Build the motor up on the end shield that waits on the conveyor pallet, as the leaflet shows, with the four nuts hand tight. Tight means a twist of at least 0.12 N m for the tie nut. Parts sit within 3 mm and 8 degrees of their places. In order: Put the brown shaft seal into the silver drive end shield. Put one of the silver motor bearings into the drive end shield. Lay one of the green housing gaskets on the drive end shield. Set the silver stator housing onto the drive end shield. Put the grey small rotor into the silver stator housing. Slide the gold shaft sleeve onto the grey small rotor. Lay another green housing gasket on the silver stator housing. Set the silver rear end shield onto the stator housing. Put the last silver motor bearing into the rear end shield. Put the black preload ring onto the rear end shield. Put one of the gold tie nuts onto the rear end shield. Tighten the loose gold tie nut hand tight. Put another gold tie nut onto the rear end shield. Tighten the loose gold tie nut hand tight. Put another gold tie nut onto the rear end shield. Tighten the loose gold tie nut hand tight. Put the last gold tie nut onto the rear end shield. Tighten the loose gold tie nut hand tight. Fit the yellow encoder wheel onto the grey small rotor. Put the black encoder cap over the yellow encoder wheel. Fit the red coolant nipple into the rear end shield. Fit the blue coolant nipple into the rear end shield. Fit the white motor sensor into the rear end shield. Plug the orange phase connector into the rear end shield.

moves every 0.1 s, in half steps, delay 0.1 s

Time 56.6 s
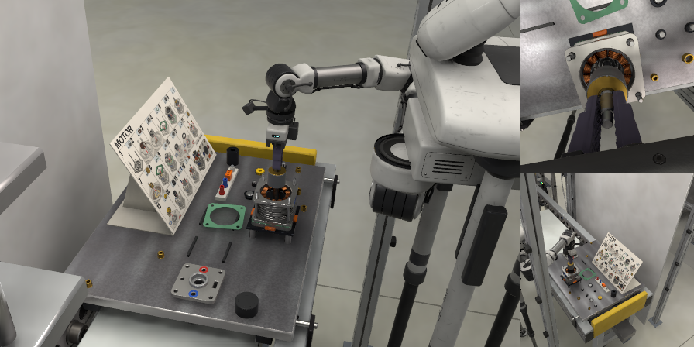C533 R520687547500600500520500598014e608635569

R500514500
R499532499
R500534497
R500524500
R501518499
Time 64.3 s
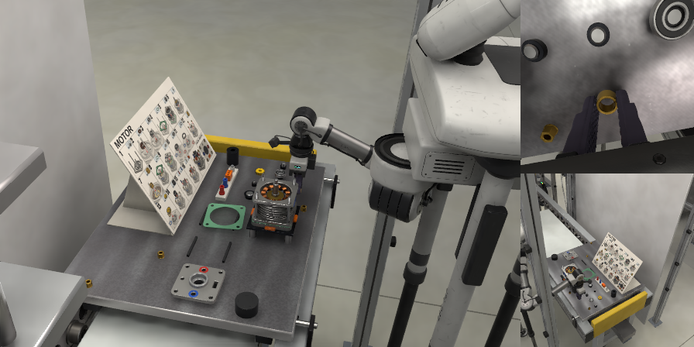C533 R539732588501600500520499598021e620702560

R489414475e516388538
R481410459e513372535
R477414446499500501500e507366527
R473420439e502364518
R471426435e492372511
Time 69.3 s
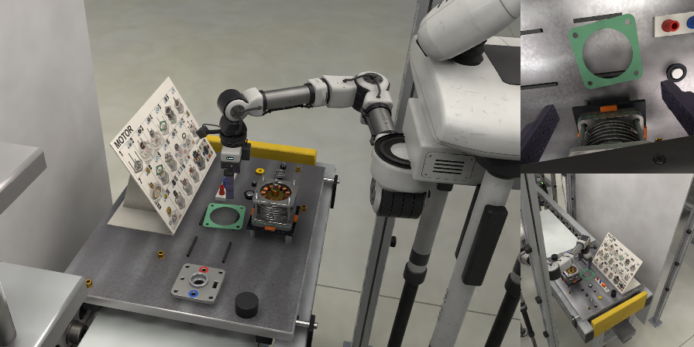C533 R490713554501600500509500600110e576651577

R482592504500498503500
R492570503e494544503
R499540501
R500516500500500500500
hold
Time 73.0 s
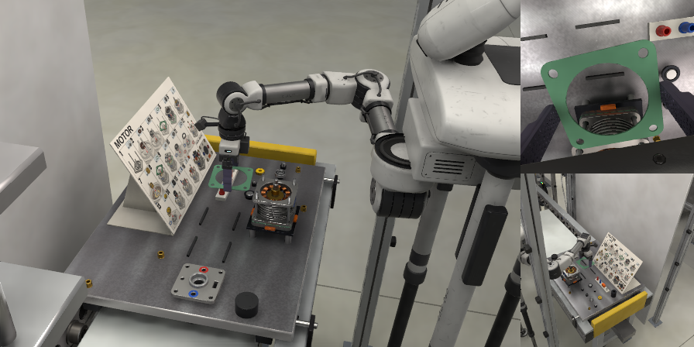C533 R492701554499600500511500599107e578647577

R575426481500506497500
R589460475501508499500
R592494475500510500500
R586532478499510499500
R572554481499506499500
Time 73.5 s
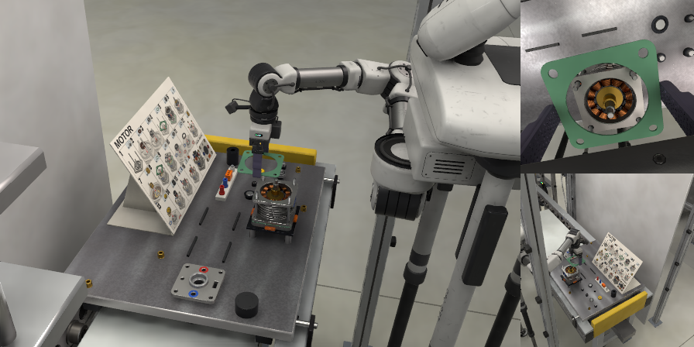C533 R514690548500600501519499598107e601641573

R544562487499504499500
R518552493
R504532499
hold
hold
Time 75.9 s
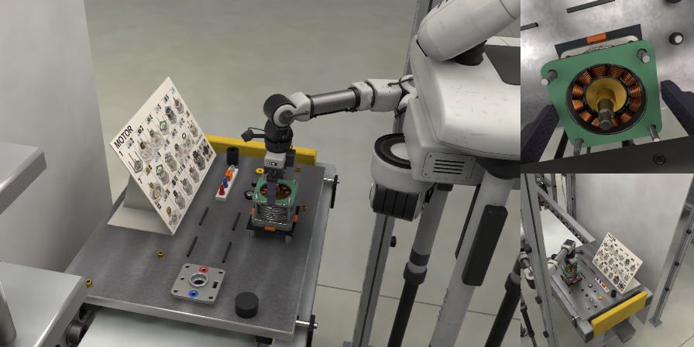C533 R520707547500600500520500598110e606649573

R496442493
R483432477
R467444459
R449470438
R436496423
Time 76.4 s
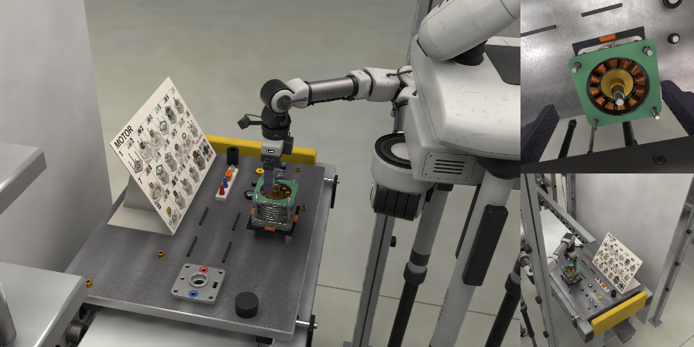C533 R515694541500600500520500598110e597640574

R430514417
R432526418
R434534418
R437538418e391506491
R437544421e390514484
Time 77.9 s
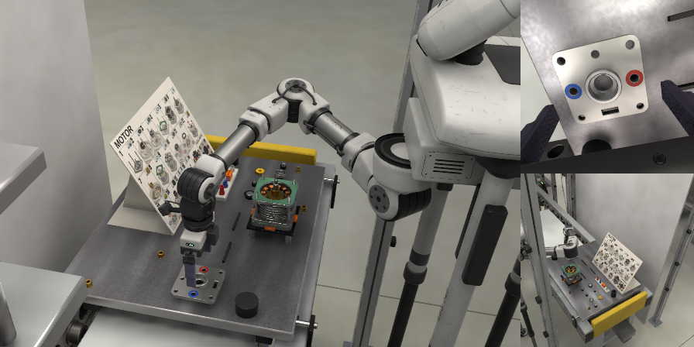C533 R475724490500600500521500598110e529648560

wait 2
R500500500500500500460
R500500500500500500460
R500500500500500500460
hold
R500500500500500500460
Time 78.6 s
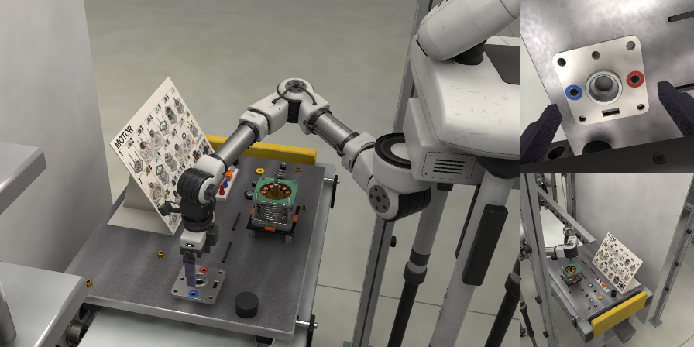C533 R475724490500600500521500598096e529648560

R500500500500500500473
hold
hold
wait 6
R500504500
R499524499
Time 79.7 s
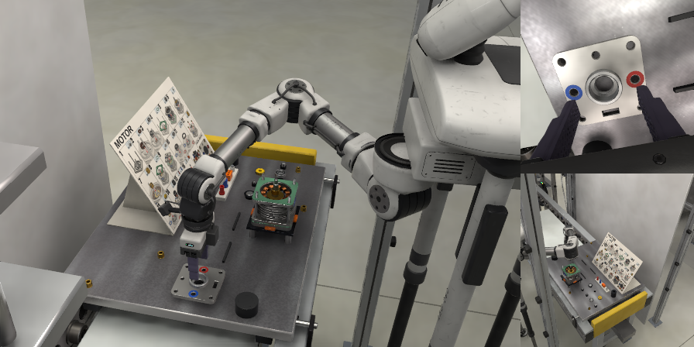C533 R475724490500600500521500598062e529648560

R497544497
R499548496499498499500
R500540497
R500522497
hold
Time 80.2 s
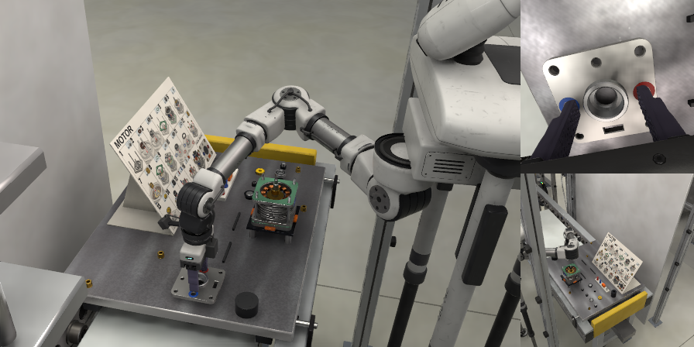C533 R474734489501600500520500598062e527653559

R500500500
hold
R500500500500500500460
R499500499500502500460
R499500499500502500460
R499500499500500500460
R500500500500500500490
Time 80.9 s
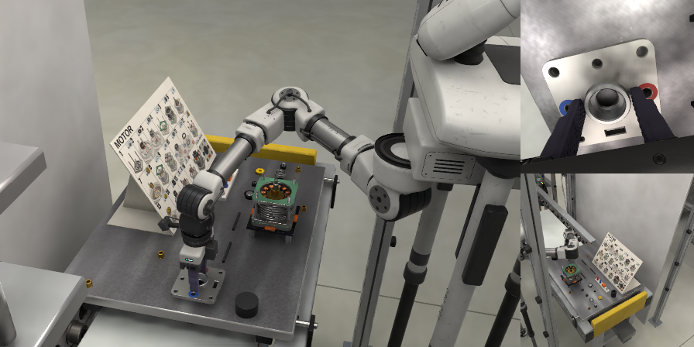C533 R474734489500600500521500598047e527653559

R500500500500500500490
R500500500500500500490
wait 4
R503470506
R510440513
R524418532
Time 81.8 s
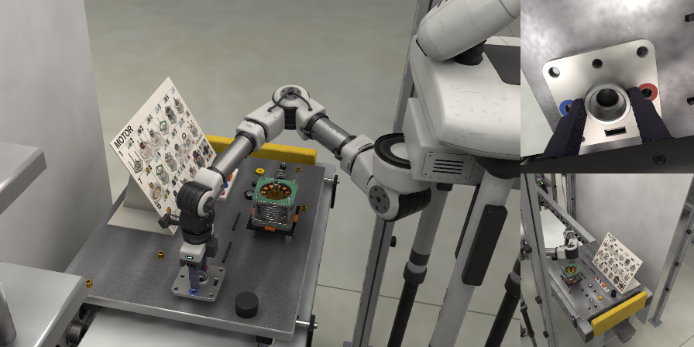C533 R475728490500600500521500598047e529650560

R541414552
R553418566
R557424570e598468540
R558430575500498500500
R558432577
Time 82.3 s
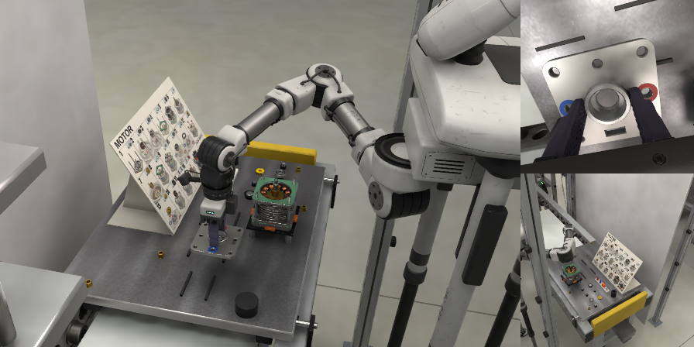C533 R488708507500600499521501598047e552640570

R561436580
R563438582
R566446582
R566450582
R567458583
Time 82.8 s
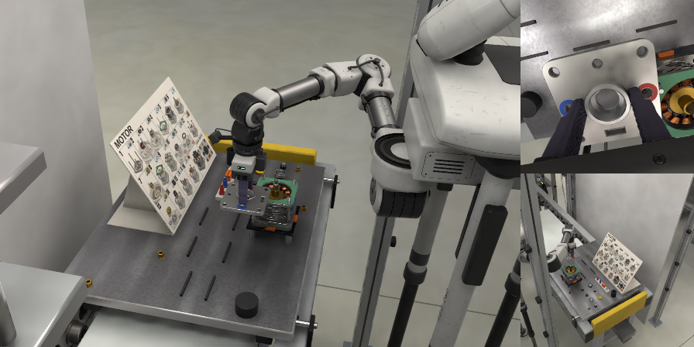C533 R504693528500600499520501598047e582636574

R568466584
R564486577
R556508566
R536530544501498499500
R519542521
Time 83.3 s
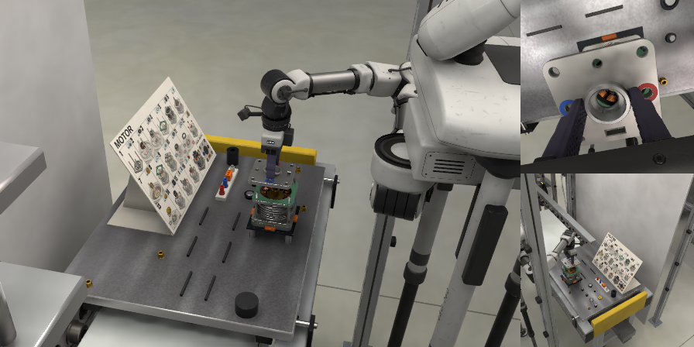C533 R519692545500600499520501598047e605641572

R504530507
R501512501
hold
hold
R500512500500502500500
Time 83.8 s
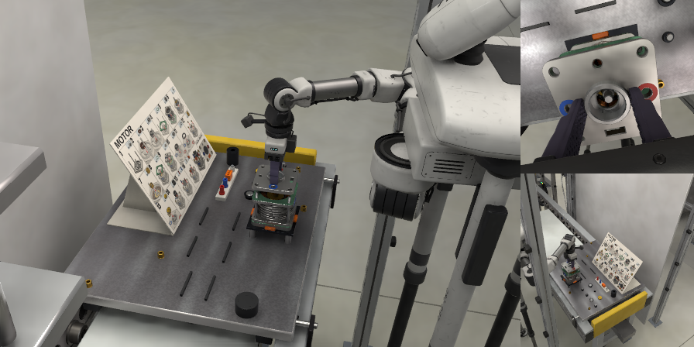C533 R520696546500600500519500598047e606643572

R500528500
R500532500
R501528499e503524506
R499524499e503522506
R499516499e500510503
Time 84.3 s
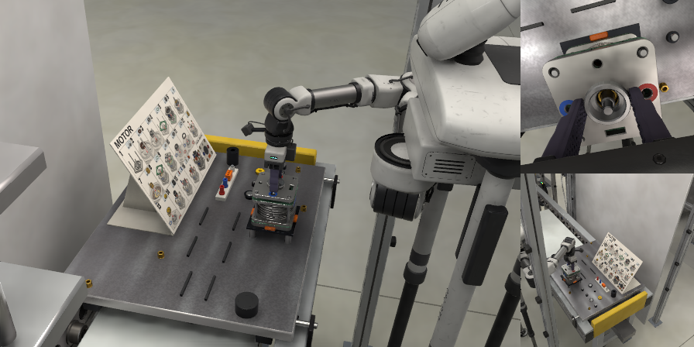C533 R520703546500600500520500598047e606647573

R499508499
R499502499499500501500
hold
hold
R500504497500500500515
R499504499500500500509
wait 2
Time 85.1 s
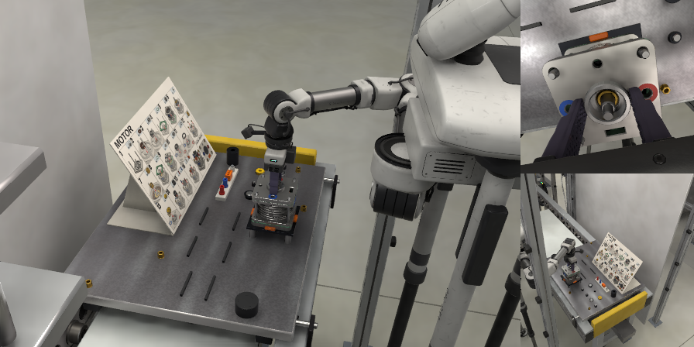C533 R520704546500600500520500598049e606648573

R500504497
hold
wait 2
R500476500
R500446506
R503432523500496500500
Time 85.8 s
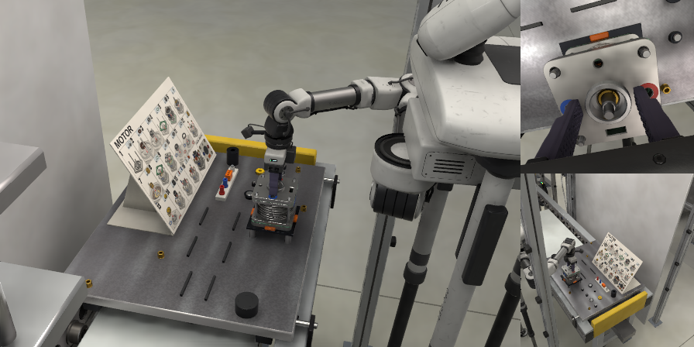C533 R520703546500600500520500598056e606647573

R505438541500490500500
R506464568500484500500
R508492589500478500500
R512520599500476500500
R512536599500476500500
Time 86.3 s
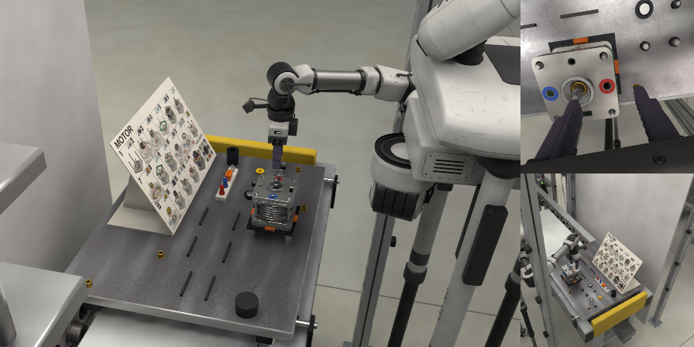C533 R521691562500600499507501600056e611647572

R511550598500478500500
R512558596501478499500
R511562595503478500500
R509564593501480501500
R508570589501480501500
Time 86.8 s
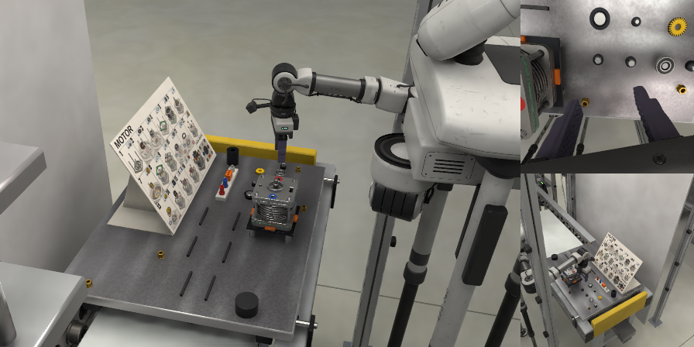C533 R524703585500600499489501599056e613655572

R508574583503480500500
R508574578503482500500
R509572571500484500500
R506564551500488500500
R503552531503492500500
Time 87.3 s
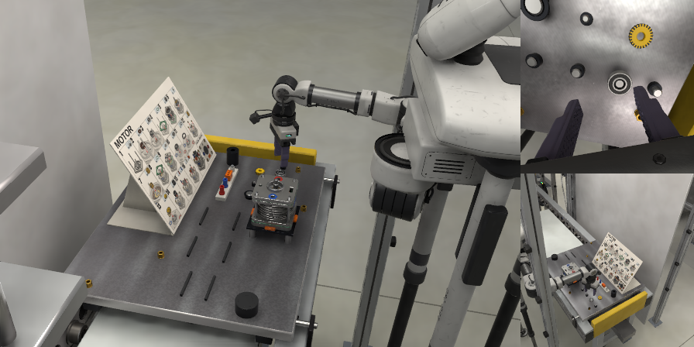C533 R527722606500600499473501596056e611665573

R500530514503496500500
hold
hold
hold
R500512494501500501494
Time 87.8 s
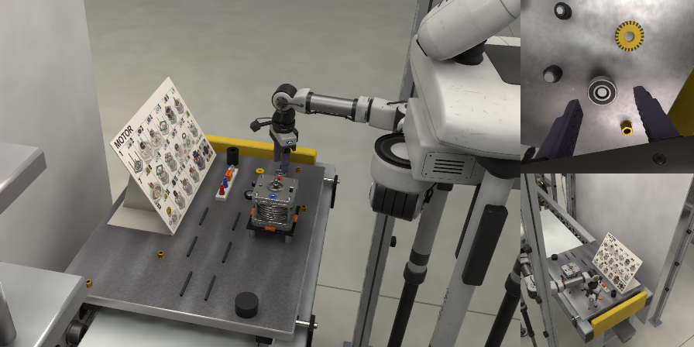C533 R527729610500600500469500595056e609668574

R500526489
R499532490
R499528496
R499516499
hold
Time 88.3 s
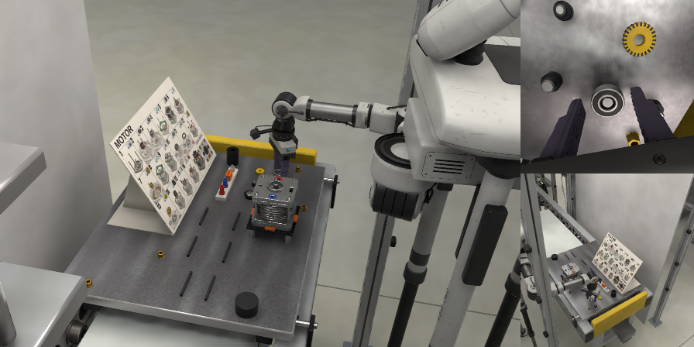C533 R527735609500600500469500595050e610671573

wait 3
R501502501500500500460
R501502501500500500460
R501502501500500500460
R499500501500500500460
R500500500500500500465
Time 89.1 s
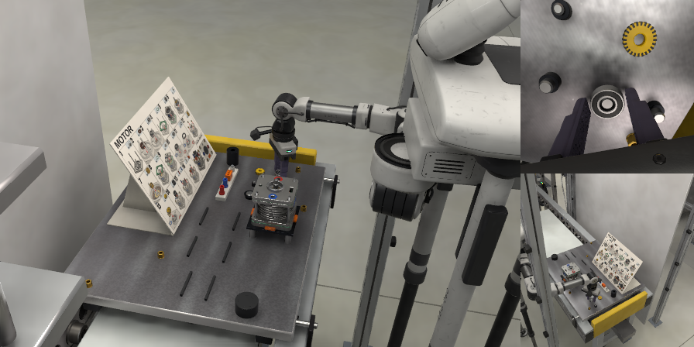C533 R527735609500600500469500595035e610671573

R500500500
hold
hold
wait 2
R499470496e499490501
R499440487e501476501
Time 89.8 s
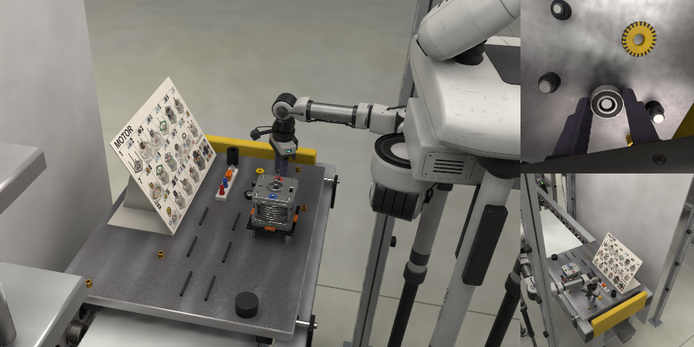C533 R527733608500600500469500595034e610670573

R496420465e506466500
R493418439
R491422421
R491428412
R489436405
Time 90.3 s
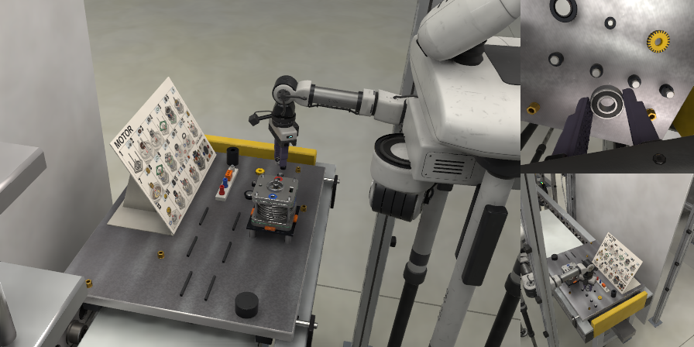C533 R525713593500600501469499595034e613661572

R491440401
R491442401
R489442402
R487448400
R485456398
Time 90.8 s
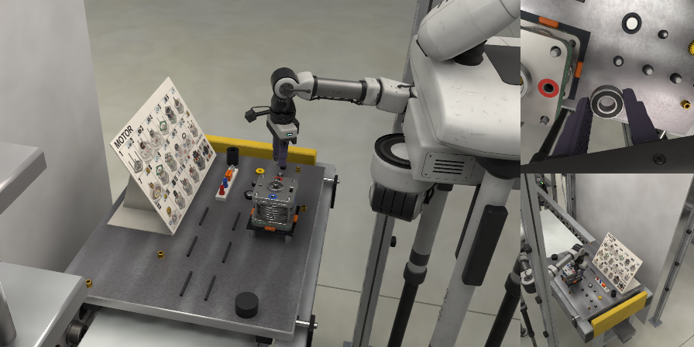C533 R523699570500600501469499595034e613654572

R487466403
R488478410
R491498432
R495514456
R498514479
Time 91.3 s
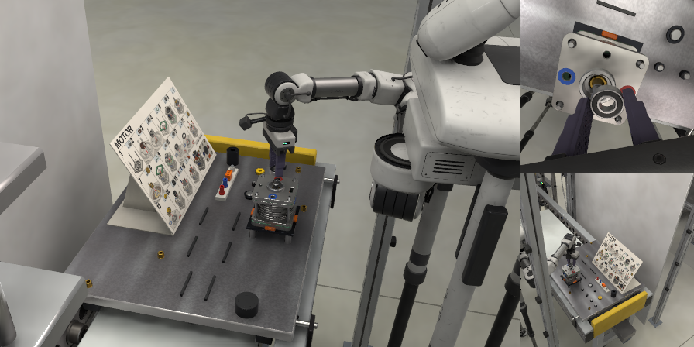C533 R520695548500600501469499595034e606647573

hold
hold
hold
R500520497
R500538497
R500538497
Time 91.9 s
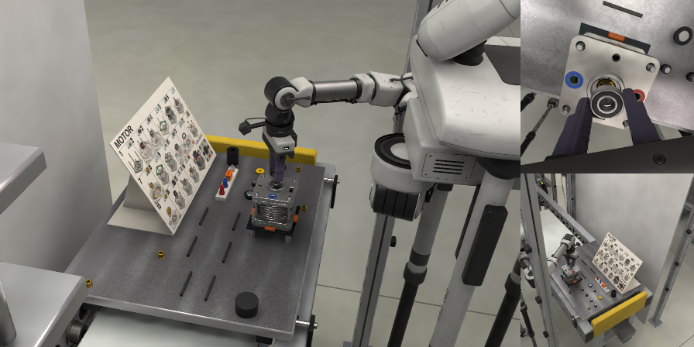C533 R520698546500600500469500595034e605649574

R501524499
R500512497
R499506499
hold
hold
R499504499500500500514
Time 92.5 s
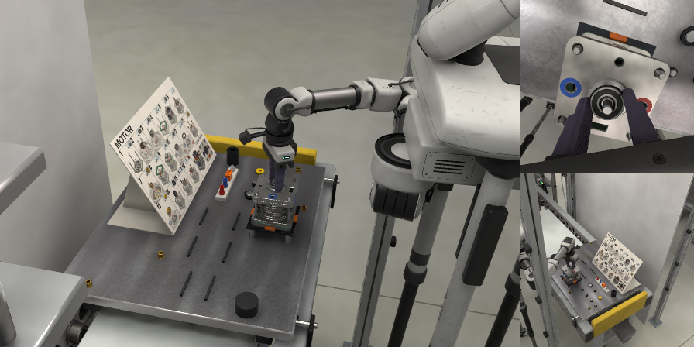C533 R520702546500600500469500595034e606650574

R499504499500500500509e500512503
Re500512503
hold
hold
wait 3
R500490500
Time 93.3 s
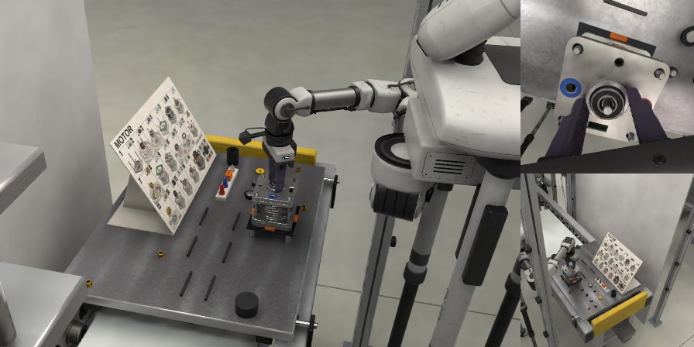C533 R520702546500600500469500595042e605652574

R500480500
R500482500500500500500
hold
R500498500
hold
R500500500500500500478
hold
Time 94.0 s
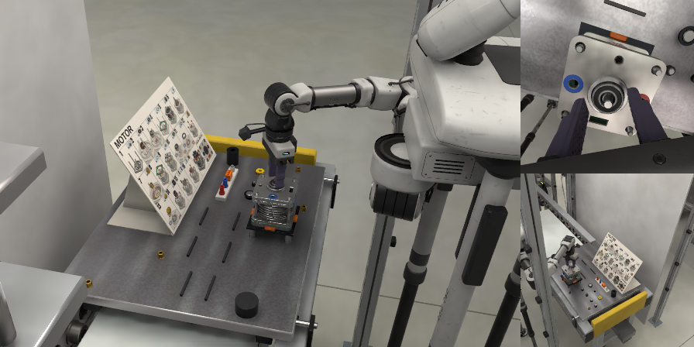C533 R520699546500600500469500595043e605650574

hold
hold
hold
hold
hold
R500504500
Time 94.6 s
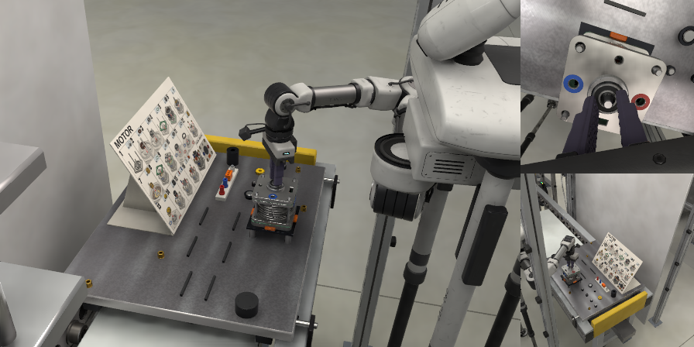C533 R520699546500600500469500595021e605650574

R500508500
R500510500
R500508500
R501508501
R501510501
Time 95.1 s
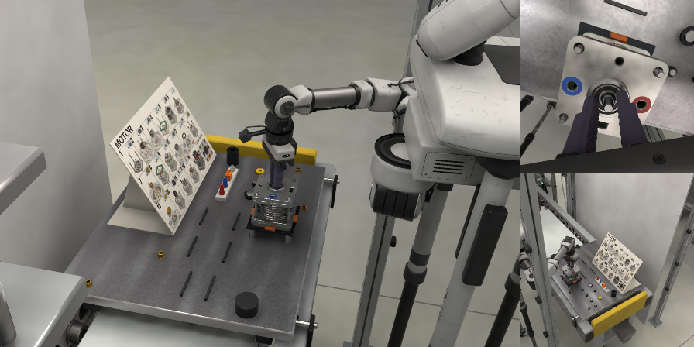C533 R520701546500600500469500595021e606651574

R501508501
hold
hold
R499472504500500500527
R496444513
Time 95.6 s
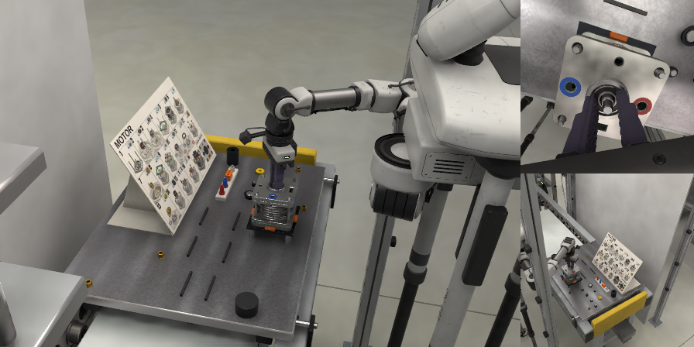C533 R520700547500600500469500595021e606651574

R485438535
R472454560
R460484581
R455512594
R457544589
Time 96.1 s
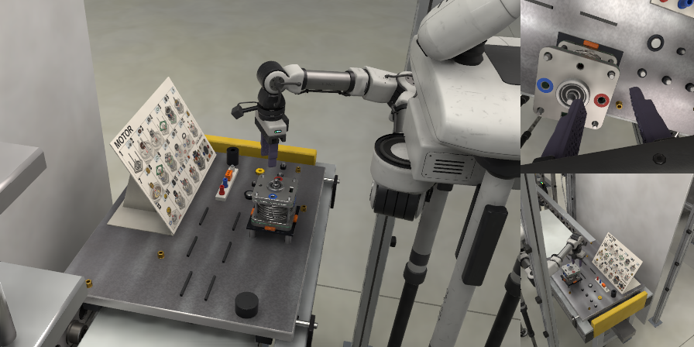C533 R513692563500600500469500595048e601648575

R461566579
R467584568
R474596558
R480604543
R486606528
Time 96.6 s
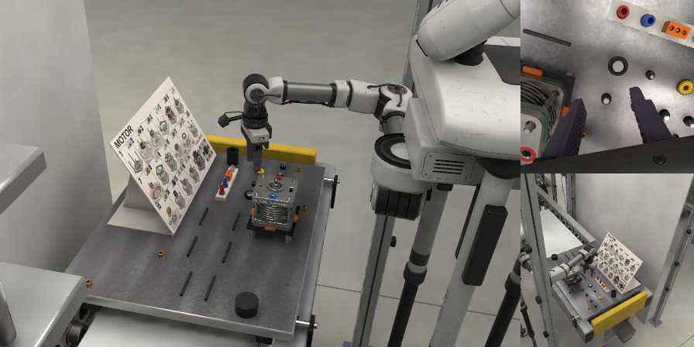C533 R505711579500600500469501595048e595656577

R492592514
R496572507
R500540503
hold
hold
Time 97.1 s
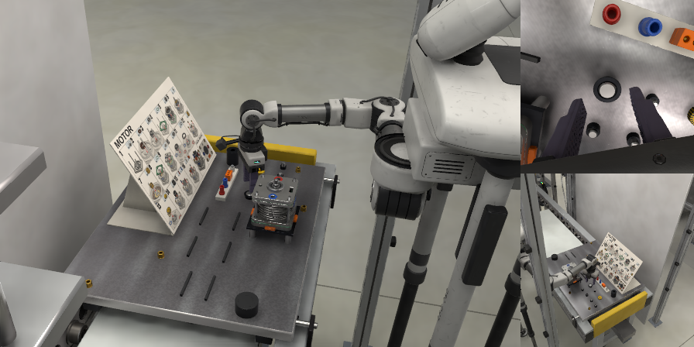C533 R504729582500600500469500595048e594666577

hold
R500518500
R501534501
R500538500
R500528500
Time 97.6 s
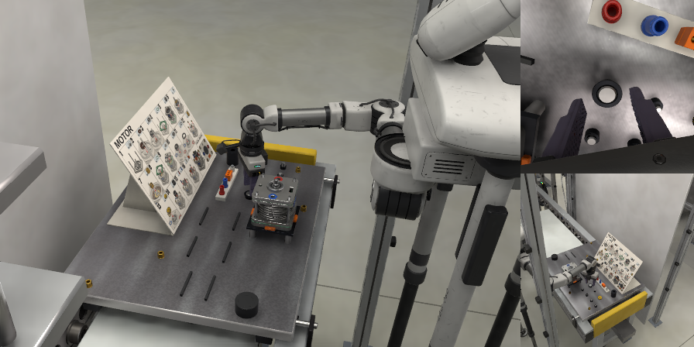C533 R504734582500600500469500595048e594669577

R499516499
hold
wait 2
R501500501500500500460
R501500501499500499460
R501500501499500499460
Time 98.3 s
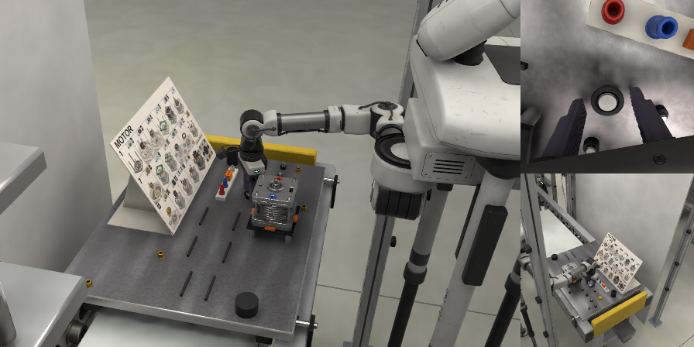C533 R504736582500600500469500595048e593670577

R500500500500500500500
R500500500500500500460
R500500500500500500466
hold
hold
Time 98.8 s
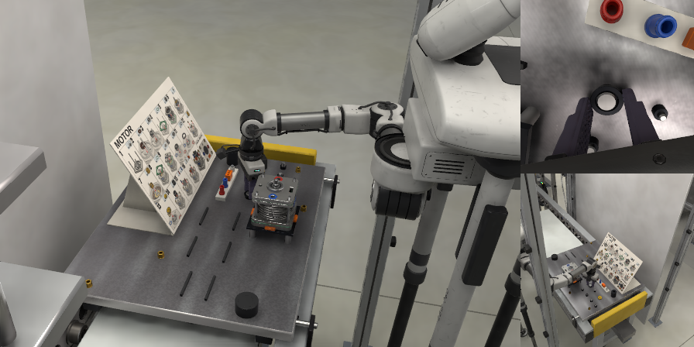C533 R504736582500600500469501595033e593670577

hold
R500470500
R500440500e503476500
R503414494e507462501
R504404487
R510398476
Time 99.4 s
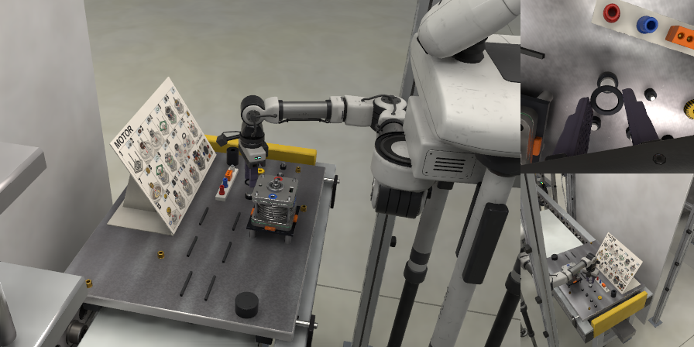C533 R504720581500600500469500595033e594662577

R513396467
R521406456
R525414446
R532428433
R536440423
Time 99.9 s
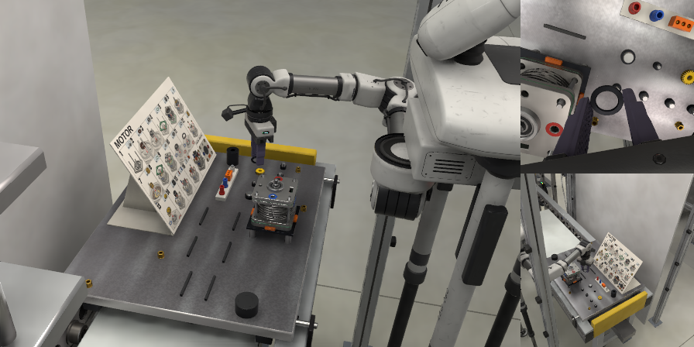C533 R510696568500600500469500595033e599649575

R540458416e528482491
R542474415
R536502426
R529526442
R517544463
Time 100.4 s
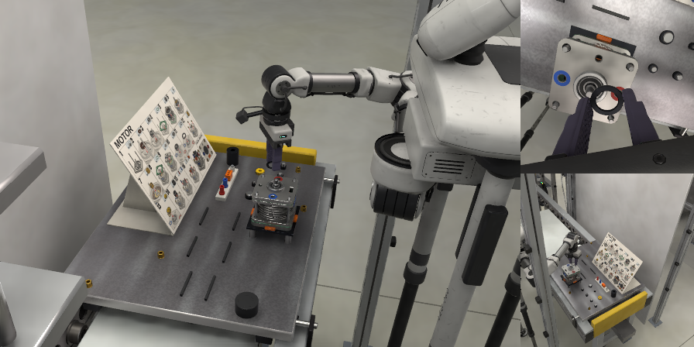C533 R519692549500600500469500595033e605647573

R506548483
R501534496
hold
R500500500501500501500
hold
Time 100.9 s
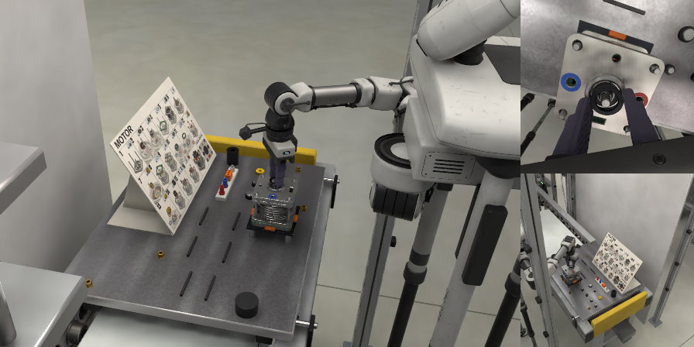C533 R520699547500600500469500595033e606650574

hold
R499506499
R499512499
R500514497
R499512499
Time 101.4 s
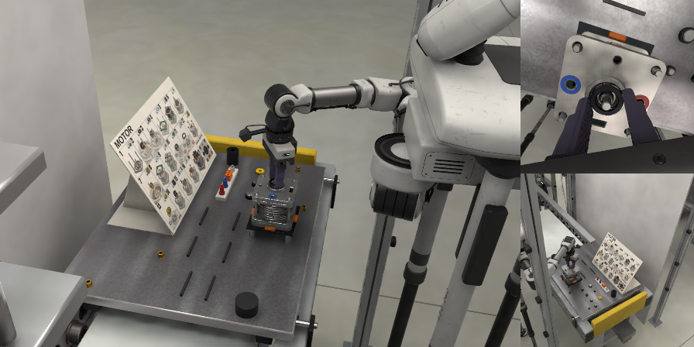C533 R520701547500600500469500595033e606650574

R500508500
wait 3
R500500500500500500514
R500500500500500500510
hold
hold
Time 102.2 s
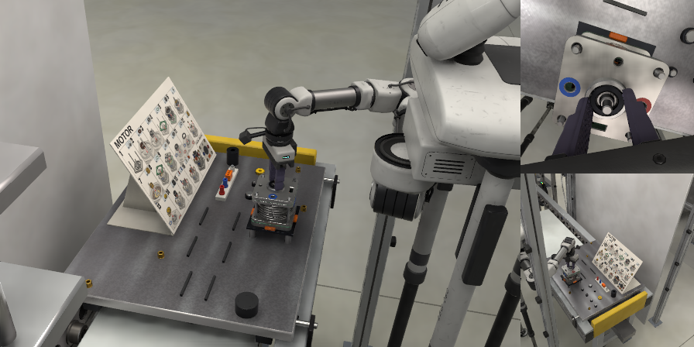C533 R520702547500600500469500595033e606651574

hold
hold
hold
hold
R501472501
R503448508500496500500
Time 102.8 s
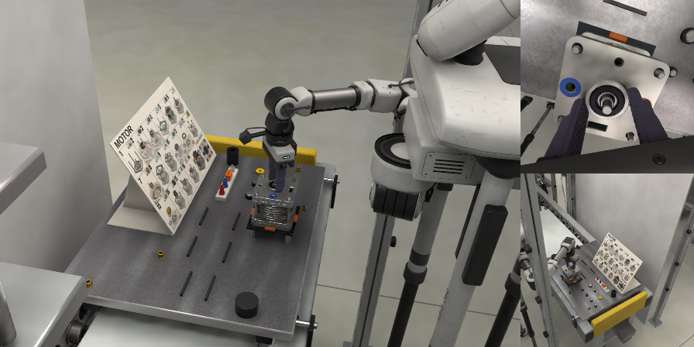C533 R520702546500600500469500595043e606650574

R510450532500484500500
R519470561500470500500
R526494585500460500500e547498484
R530512597500452500500e548502483
R532526602500450500500
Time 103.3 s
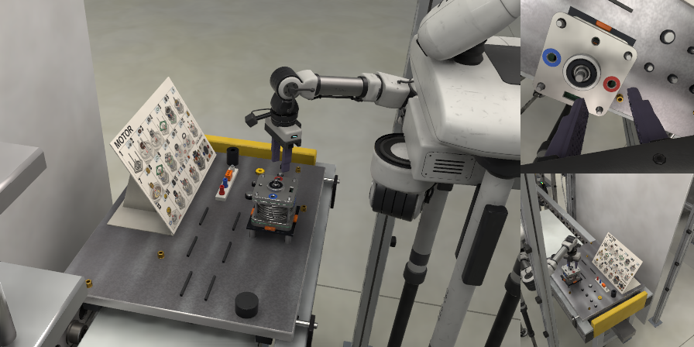C533 R524694560500600500448500585043e614649571

R530536600500450500500
R529544599501452499500
R528546597503452500500
R528550597503452500500
R528554600500454500500
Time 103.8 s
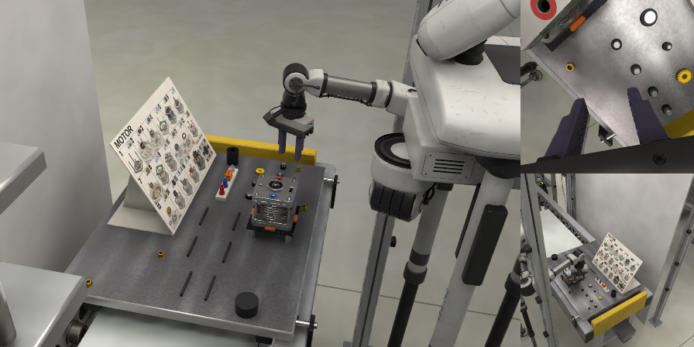C533 R532704586500600500416500555043e620659569

R526558599500456500500
R527560595503456500500
R526564588503456500500
R523566579503460500500
R517560559500470500500
